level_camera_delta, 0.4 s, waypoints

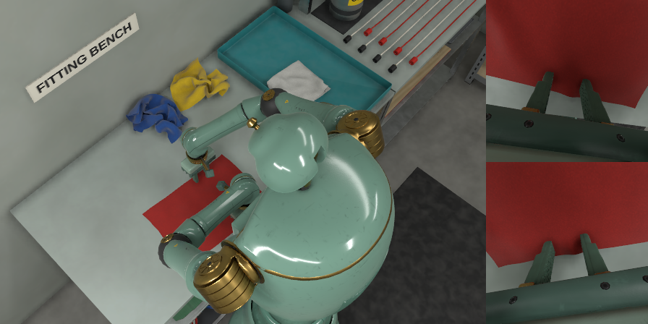R -136 1556 832, 2 100 -3, -72 0 -69, 38. L 9 1556 679, -2 100 2, 72 0 69, 39. Base. Camera 2330, 1 87 49, 100 -1 0

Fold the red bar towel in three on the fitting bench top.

R499503498500500499496 L499504499500499500496 B500500500
